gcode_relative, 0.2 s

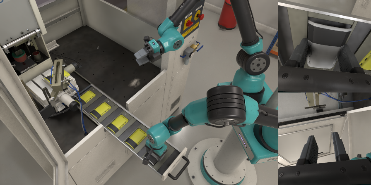R 629 -209 390, 93 28 -25, -21 -17 -96, 33. L 597 94 13, 1 0 -100, 62 -78 1, 65. Camera 761 580 1098, -11 -63 -77, -99 17 0

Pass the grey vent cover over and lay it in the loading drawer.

T2 G91 G1 X0.0 Y0.0 Z0.0 A0.0 B0.0 C0.0 S80.2
